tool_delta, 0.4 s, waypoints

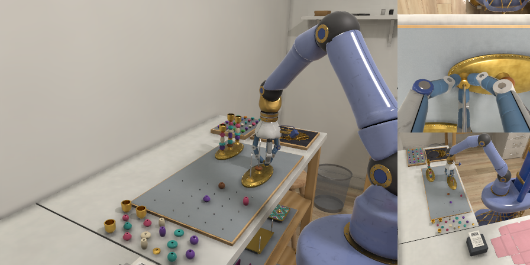R 237 466 1036, 0 100 0, -89 0 -46, 13, tips 0 -14 146, 13 7 147, -13 8 147. Base. Camera 1330, 0 33 94, 100 0 0

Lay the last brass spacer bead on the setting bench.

R506509388500500500487t500505498i492498497m507496497 B500500500
